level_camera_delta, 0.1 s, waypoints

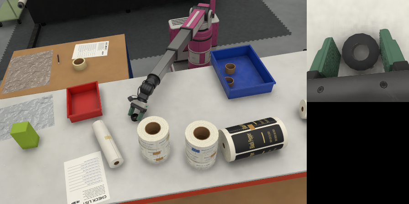R -238 1247 1055, -48 62 -62, -80 -1 60, 59. Camera 1772, -7 73 68, 100 10 0

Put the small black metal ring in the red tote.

R500500500500501500451
